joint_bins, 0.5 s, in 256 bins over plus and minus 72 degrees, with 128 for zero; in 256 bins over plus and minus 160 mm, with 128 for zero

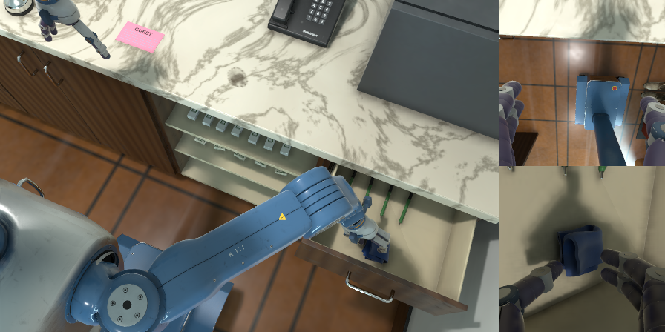R joints 97 37 73 -89 -29 136, 483 -612 56, 0 -53 -85, 0 -85 53, 42, tips 0 -30 145, 12 29 146, -12 29 147. L joints 154 0 97 0 -55 90, 546 225 422, 0 0 -100, 0 -100 0, 126, tips 0 75 145, 12 -74 147, -12 -74 147. Torso joints 768. Camera 108 -401 1208, 36 15 -92, 40 -92 0

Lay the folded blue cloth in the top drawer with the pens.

127 138 114 200 139 43 84 128 128 128 128 128 128 128 128 128 128 128 128 128 128 128 255 128 128 128 128 128 128 128 128 128 128
